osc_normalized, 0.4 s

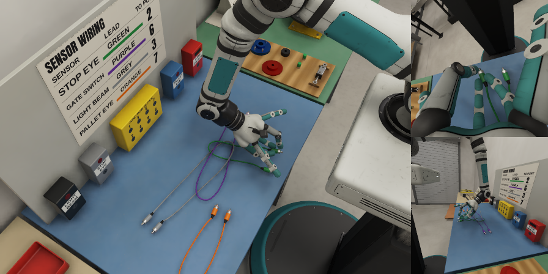R 327 15 76, -75 -25 -61, 58 20 -79, 18, tips 0 -16 146, 113 -37 129, 11 13 147, -11 13 147, -112 -37 129. Base. Camera 207 618 958, 30 -49 -82, -86 -51 -1

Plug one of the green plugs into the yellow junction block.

[0.095, -0.030, 0.085, 0.000, 0.001, 0.327, 0.96, 0.000, 0.000, 0.000, 0.000, 0.000, 0.000, -0.013, 0.002, -0.007, 0.013, 0.003, -0.005, 0.000, 0.000, 0.000, 0.000, 0.000, 0.000]
